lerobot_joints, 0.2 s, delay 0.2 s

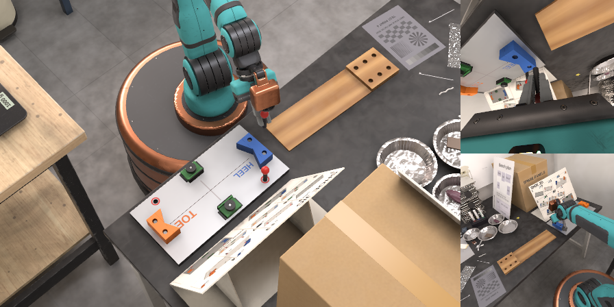R joints 34 -31 134 -1 40 3, 405 -235 117, 49 -35 -80, 59 81 1, 10. Camera 861 -1051 1528, -29 42 -86, 85 52 -4
{"j1.pos": 34.1, "j2.pos": -30.5, "j3.pos": 133.7, "j4.pos": -1.0, "j5.pos": 39.7, "j6.pos": 2.9, "grip.pos": 9}

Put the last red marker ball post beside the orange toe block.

{"j1.pos": 50.2, "j2.pos": -26.8, "j3.pos": 132.2, "j4.pos": 2.0, "j5.pos": 37.4, "j6.pos": -2.6, "grip.pos": 0}
